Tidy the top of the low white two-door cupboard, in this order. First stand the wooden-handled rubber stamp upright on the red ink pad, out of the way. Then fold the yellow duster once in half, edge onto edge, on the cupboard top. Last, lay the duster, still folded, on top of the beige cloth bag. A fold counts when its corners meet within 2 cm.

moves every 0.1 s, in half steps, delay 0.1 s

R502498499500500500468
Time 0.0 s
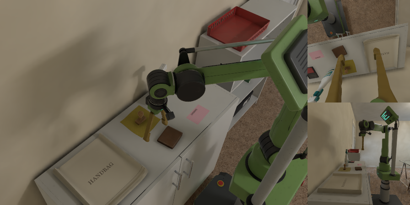C547 R509741433500600499433500426096e651664448

R502502513
R500510534
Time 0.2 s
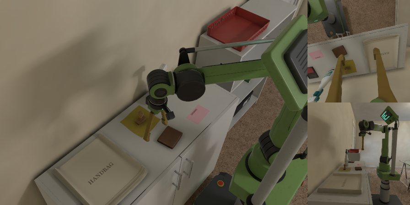C547 R509741433500600499433500426092e651664448

R499520560
R498526579
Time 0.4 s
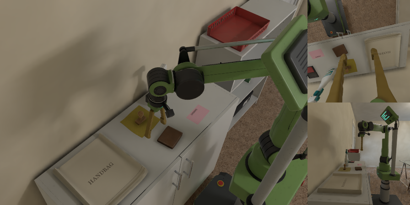C547 R509743438500600499433500426076e652664448

R496532591
R493536594
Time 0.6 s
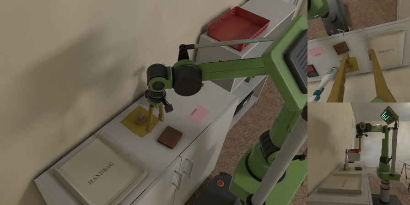C547 R508746447500600499433499426064e651664448

R489540593
R488544590
